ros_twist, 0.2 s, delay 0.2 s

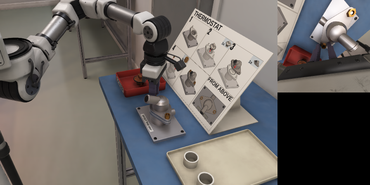R 624 -143 83, 1 -1 -100, -79 -61 0, 23. Camera 231 -688 568, 42 69 -58, 86 -52 0

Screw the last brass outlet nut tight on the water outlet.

twist: {linear: {x: 0.004, y: -0.002, z: 0.000}, angular: {x: 0.00, y: 0.00, z: 0.00}}
gripper: {position: 0.010}
